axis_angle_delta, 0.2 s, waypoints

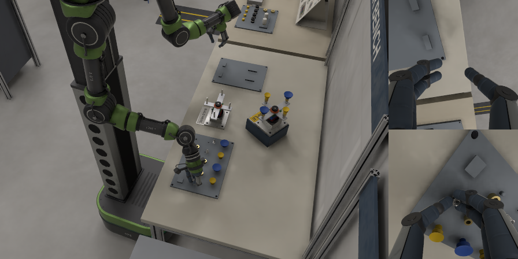R 413 -214 27, 0 0 -100, -75 66 0, 1, tips 0 -9 144, 12 8 145, -12 9 146. L 237 609 121, -1 0 -100, -97 22 1, 36, tips 0 27 145, 12 -26 147, -12 -26 146. Base. Camera 709 -1020 1374, -22 61 -76, 94 35 1

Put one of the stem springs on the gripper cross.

right position: 0.0 0.0 0.1; gripper: 0.0; thumb: 0.0 0.3 -0.1; index: 0.0 -0.2 -0.1; middle: 0.0 -0.4 -0.1
left position: 0.0 0.0 0.0; gripper: 3.6; thumb: 0.0 0.0 0.0; index: 0.0 0.0 0.0; middle: 0.0 0.0 0.0
base: 0.0 0.0 0.0
